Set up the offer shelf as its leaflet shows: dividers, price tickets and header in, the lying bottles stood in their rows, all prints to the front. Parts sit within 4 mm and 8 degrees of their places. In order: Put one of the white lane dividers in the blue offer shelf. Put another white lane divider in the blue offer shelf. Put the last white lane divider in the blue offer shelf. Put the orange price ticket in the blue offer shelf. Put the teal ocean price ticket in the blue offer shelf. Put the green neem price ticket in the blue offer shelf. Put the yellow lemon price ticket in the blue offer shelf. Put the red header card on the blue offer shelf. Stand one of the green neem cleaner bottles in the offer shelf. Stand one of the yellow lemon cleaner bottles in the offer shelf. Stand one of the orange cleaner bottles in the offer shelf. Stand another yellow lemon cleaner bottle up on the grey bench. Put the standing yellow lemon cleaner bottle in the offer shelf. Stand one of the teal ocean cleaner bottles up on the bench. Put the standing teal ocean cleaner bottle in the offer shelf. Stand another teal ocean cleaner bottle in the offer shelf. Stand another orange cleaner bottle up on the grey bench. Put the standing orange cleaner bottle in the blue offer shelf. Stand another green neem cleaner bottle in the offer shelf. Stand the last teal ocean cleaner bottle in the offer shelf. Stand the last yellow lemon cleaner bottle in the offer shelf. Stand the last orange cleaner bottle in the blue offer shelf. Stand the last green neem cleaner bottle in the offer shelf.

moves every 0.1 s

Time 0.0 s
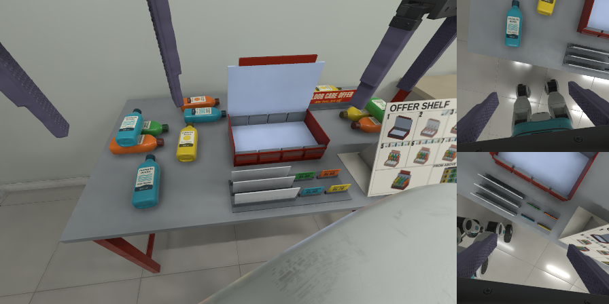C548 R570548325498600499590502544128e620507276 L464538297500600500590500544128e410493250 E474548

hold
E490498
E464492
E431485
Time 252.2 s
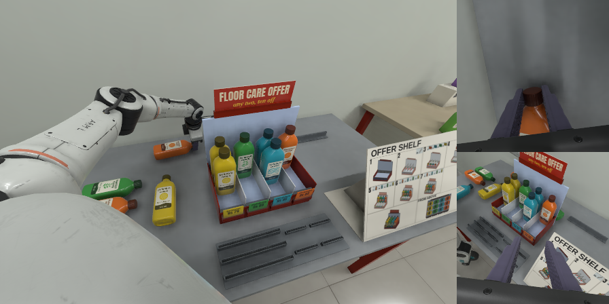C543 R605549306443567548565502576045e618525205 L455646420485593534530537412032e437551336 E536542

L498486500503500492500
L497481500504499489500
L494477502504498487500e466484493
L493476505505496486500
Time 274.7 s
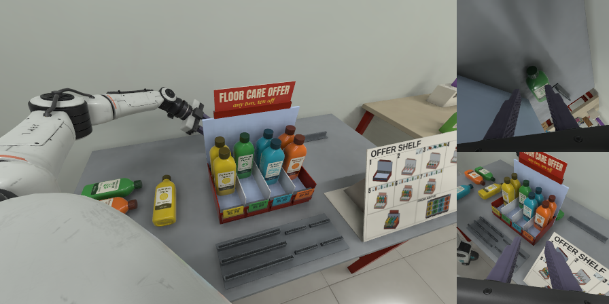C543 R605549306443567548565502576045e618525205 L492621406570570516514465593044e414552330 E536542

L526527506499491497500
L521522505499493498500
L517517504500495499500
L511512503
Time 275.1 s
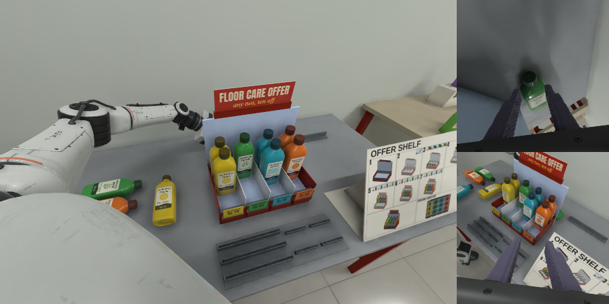C543 R605549306443567548565502576045e618525205 L501631409570568522503466594044e421557331 E536542

L507507501500499500500
hold
hold
hold
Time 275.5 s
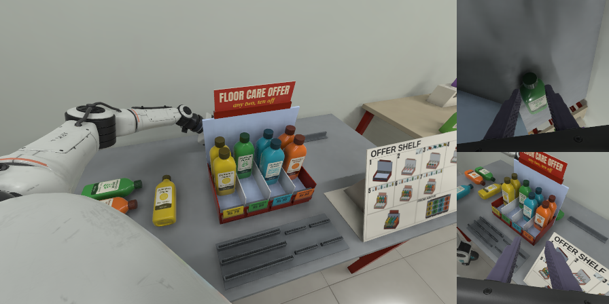C543 R605549306443567548565502576045e618525205 L502633409570568523502466594044e423559331 E536542

L501502501
L503505501500499500500
L507509501
L509512502
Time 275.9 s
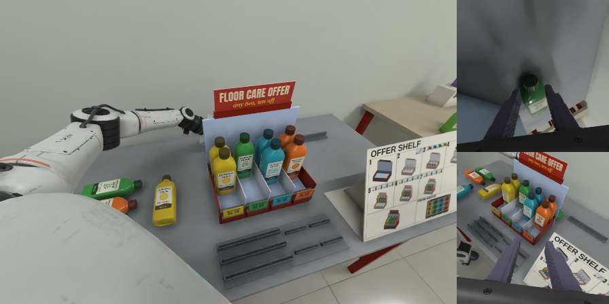C543 R605549306443567548565502576045e618525205 L504636409570568523501466594044e425560332 E536542

L511513503
L511513503501499500500
L510513503
L510512504
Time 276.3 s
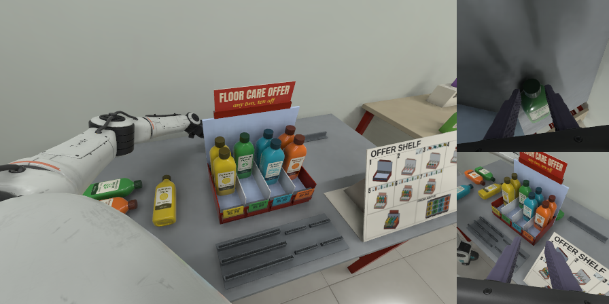C543 R605549306443567548565502576045e618525205 L509641411570568524500466594044e431564332 E536542

L510509504
L508508502e513511498
L505505502
L502504502
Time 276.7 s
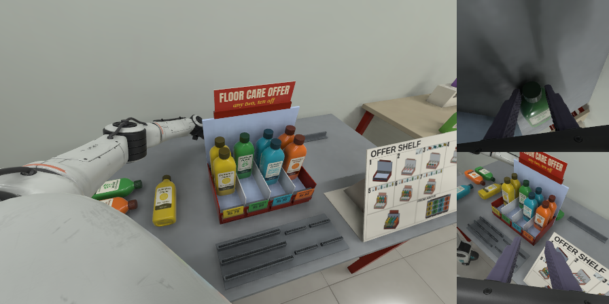C543 R605549306443567548565502576045e618525205 L512644412569568524501465594044e437569331 E536542

hold
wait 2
L501500500500500500497
L502501500500500499460
L502501500500500499460
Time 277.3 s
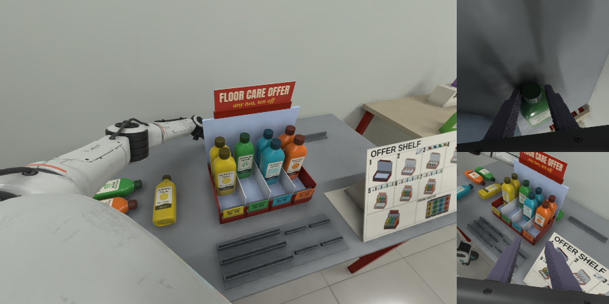C543 R605549306443567548565502576045e618525205 L513645412570567525500465594044e439569331 E536542

L500501500500500500460
hold
L500500500500500500467
hold
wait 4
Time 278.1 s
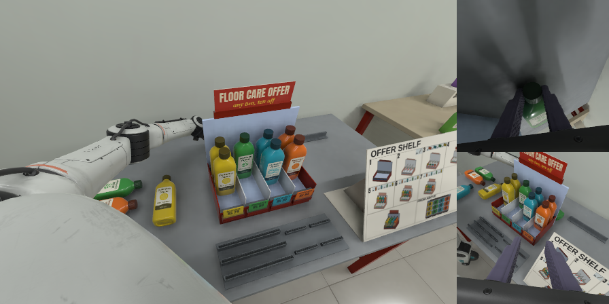C543 R605549306443567548565502576045e618525205 L513645412570567524500466594033e439569331 E536542

L498498500500500502500
L495495499500500503500
L491490500500500506500
L489485500500500508500
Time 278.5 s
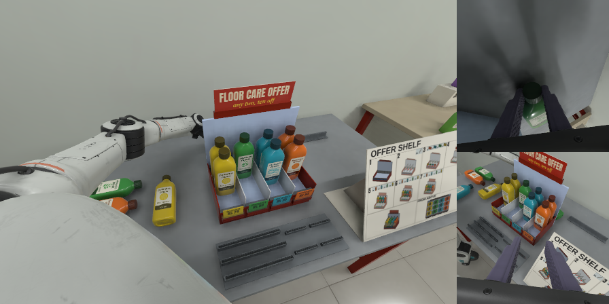C543 R605549306443567548565502576045e618525205 L511643412566571525502466594033e436566332 E536542

L488479499500500511500
L485475498500500513500
L480474498500500514500
L476475498500500514500
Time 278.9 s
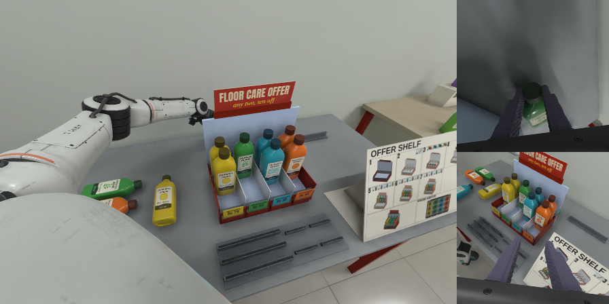C543 R605549306443567547565502576045e618525205 L504634411550583525509467594032e431553335 E536542

L473476498500500514500e492470502
L470477497500500514500
L468478498500500514500
L467479498500500514500
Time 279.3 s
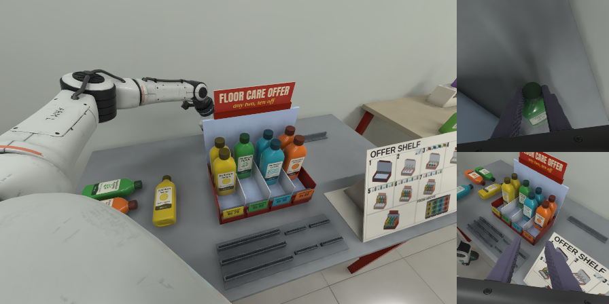C543 R605550306443567547565502576045e618525205 L490625410529592525517470594032e428542335 E536542

L467480499500501514500
L466481499500502514500
L466482499500502515500
L465482499500502515500
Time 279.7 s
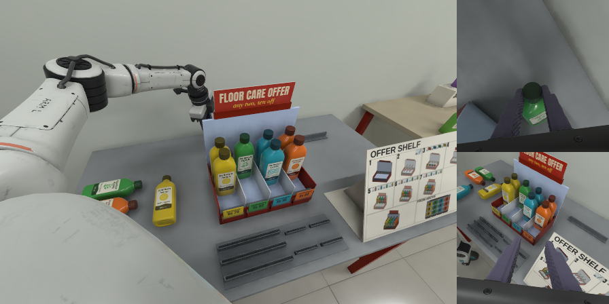C543 R605549306443567547565502576045e618525205 L475617410507597524525475593032e426536334 E536542

L465484499501502514500
L464485499501502514500
L463486498501502515500e495489497
L463487497501502515500
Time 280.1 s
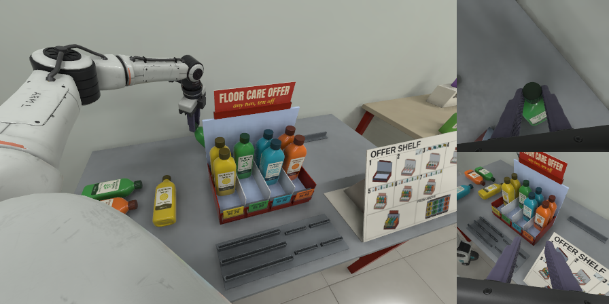C543 R605549306443567548565502576045e618525205 L459610409486596525534481592032e424531333 E536542

L463489497501502515500
L463490497501502514500
L466492496501501513500e490502497
L471493496501501511500
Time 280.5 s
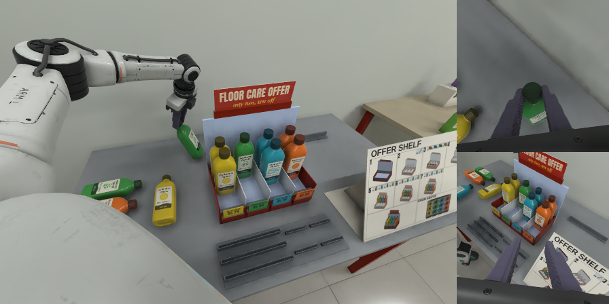C543 R605549306443567547565502576045e618525205 L443606408465590527540488591032e420530332 E536542

L481495496501500508500
L488496498501500504500
L495498499500500502500
L499498499500500500500
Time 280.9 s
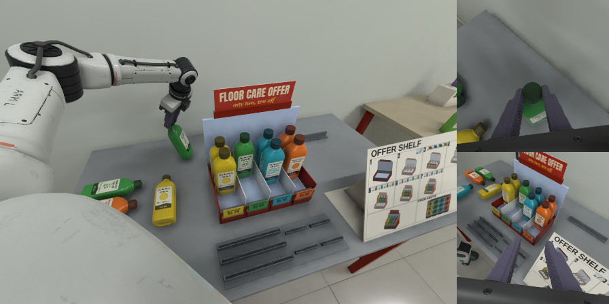C543 R605549306443567547565502576045e618525205 L437605407458586528541491591032e418530331 E536542

L501498499
hold
hold
hold
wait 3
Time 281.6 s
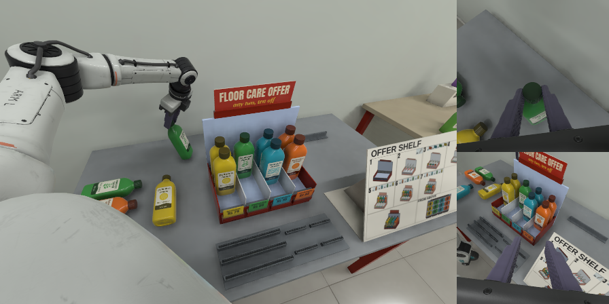C543 R605549306443567547565502576045e618525205 L437605407458586528541490591032e418530331 E536542

L502496499500501500500
L502494498500503500500
L503490496500506500500
L503487493500509500500
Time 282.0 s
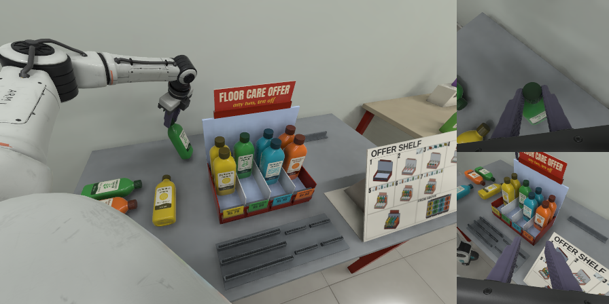C543 R605549306443567547565502576045e618525205 L438603406460586531547491588032e416529330 E536542

L504482490501513501500
L505479488501515501500
L506476486500516501500
L507475485500516501500
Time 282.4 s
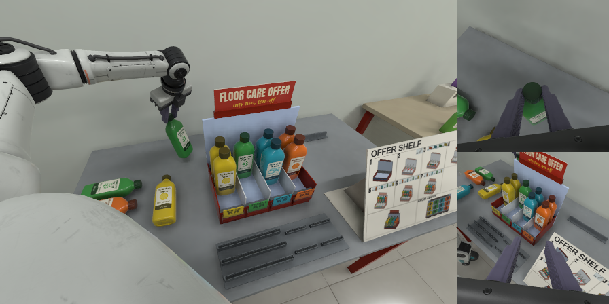C543 R605549306443567547565502576045e618525205 L440594400466585540566491574032e407528325 E536542

L508478481501516502500
L510481476501516502500
L512484469501515502500
L515487464501515501500
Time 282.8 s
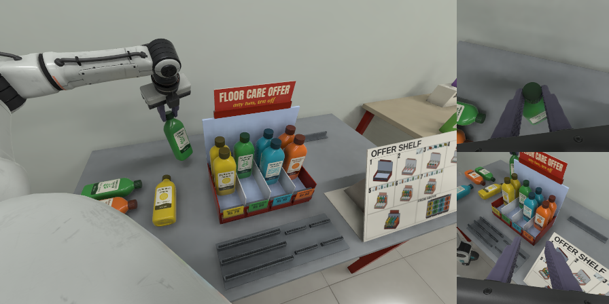C543 R605549306443567547565502576045e618525205 L445586389475583549582492556032e397531319 E536542

L516489461500514501500
L517489460500512501500
L518488459500509500500
L519488458500506500500e499494498
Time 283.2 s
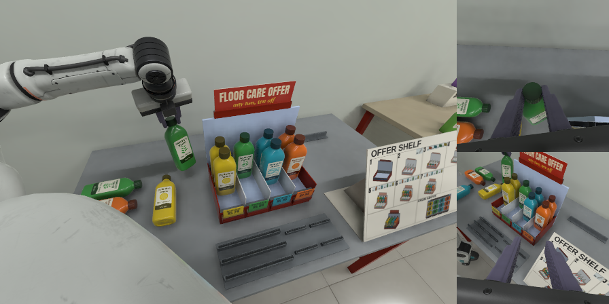C543 R605549306443567547565502576045e618525205 L452582371483583553591493541032e392534315 E536542

L518488458
L517488458500498500500
L517490457499493499500
L517489458499489499500
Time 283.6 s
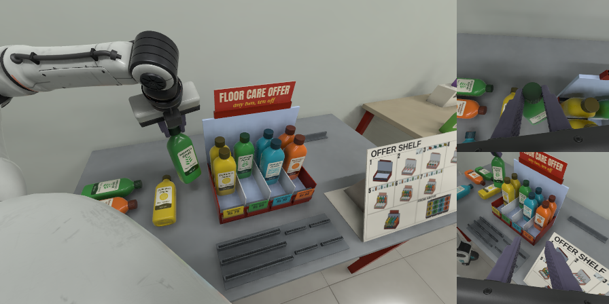C543 R605549306443567547565502576045e618525205 L460577353481583552589492546032e396528318 E536542

L516489459498486499500
L515490460498484498500e535468514
L516490460499483498500e537460508
L517489460499484498500e539451499
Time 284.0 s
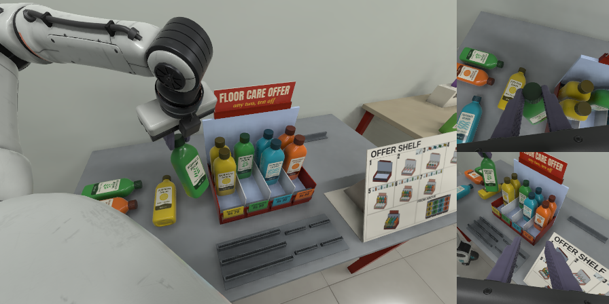C543 R605549306443567547565502576045e618525205 L467573336472585545576491564032e411514323 E536542

L521489461499487499500e541448492
R500499500500501500500 L526490466500491499500e544450488
L535494480500497500500e548461489
L543498494500502501500
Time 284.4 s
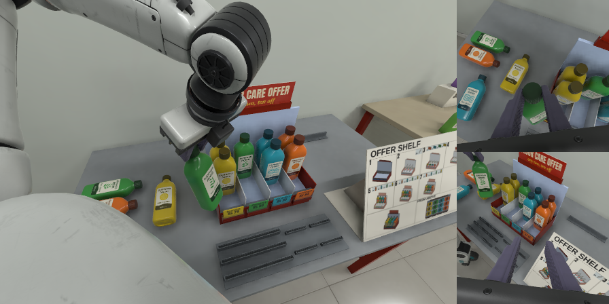C543 R605549306444567548566502575045e618525205 L479570325468585542570492571032e430494320 E536542

L547500503501507502500
R500500500 L547500506502510502500
L545500506502513502500e541495496
L544499506503515503500
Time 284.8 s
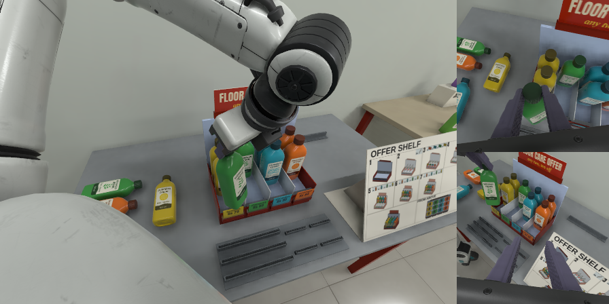C543 R605549306444567548566502575045e618525204 L499571327471582549581494558032e449491319 E536542

L541499505503516503500
L538500505503516503500
L534500505504516503500
L531500506504516503500
